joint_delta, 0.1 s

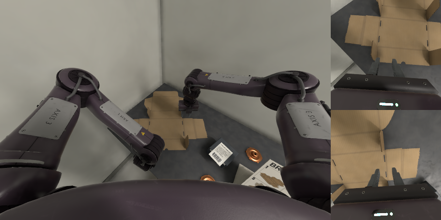R joints 90 25 -110 78 -70 4 -36, 536 -133 120, 0 0 -100, 0 -100 0, 35. L joints 90 9 -128 127 -76 -51 33, 342 77 102, 53 0 -85, 0 -100 0, 35. Torso joints 860. Base. Head 0 53. Camera 131 -1 712, 60 0 -80, 0 -100 0

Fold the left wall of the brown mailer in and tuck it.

R499431480354506553433500 L513415421536428451693500 T498
